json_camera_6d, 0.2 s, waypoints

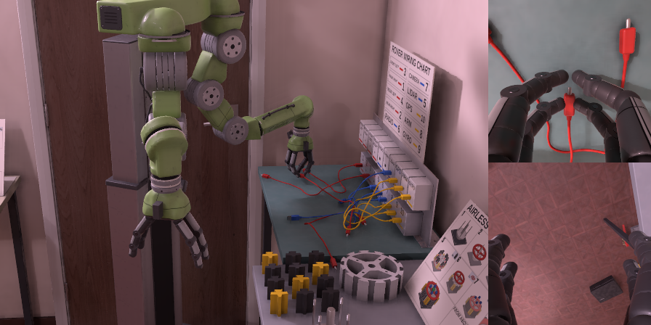R -158 190 1301, -1 93 37, 96 12 -27, 126, tips 18 -74 147, 18 74 147, -18 74 147, -18 -74 147. L 206 35 2334, -2 93 37, 92 -13 38, 3, tips 19 9 146, 18 -9 147, -18 -11 147, -18 12 147. Base. Camera 918, 1 -93 -37
{"right": {"position": [-0.158, 0.190, 1.301], "rotation": [0.291, -0.349, 0.891, 0.957, 0.116, -0.267], "gripper": 0.126, "thumb": [0.018, -0.074, 0.147], "index": [0.018, 0.074, 0.147], "middle": [-0.018, 0.074, 0.147], "ring": [-0.018, -0.074, 0.147]}, "left": {"position": [0.206, 0.035, 2.334], "rotation": [-0.402, -0.348, 0.847, 0.915, -0.128, 0.382], "gripper": 0.003, "thumb": [0.019, 0.009, 0.146], "index": [0.018, -0.009, 0.147], "middle": [-0.018, -0.011, 0.147], "ring": [-0.018, 0.012, 0.147]}, "base": [0.000, 0.000, 0.000]}

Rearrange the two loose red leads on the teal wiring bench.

{"right": {"position": [-0.159, 0.190, 1.301], "rotation": [0.291, -0.349, 0.891, 0.957, 0.115, -0.267], "gripper": 0.126, "thumb": [0.018, -0.074, 0.147], "index": [0.018, 0.074, 0.147], "middle": [-0.018, 0.074, 0.147], "ring": [-0.018, -0.074, 0.147]}, "left": {"position": [0.221, 0.044, 2.330], "rotation": [-0.370, -0.340, 0.865, 0.929, -0.128, 0.347], "gripper": 0.003, "thumb": [0.019, 0.010, 0.146], "index": [0.018, -0.009, 0.147], "middle": [-0.018, 0.025, 0.124], "ring": [-0.018, -0.024, 0.124]}, "base": [0.000, 0.000, 0.000]}
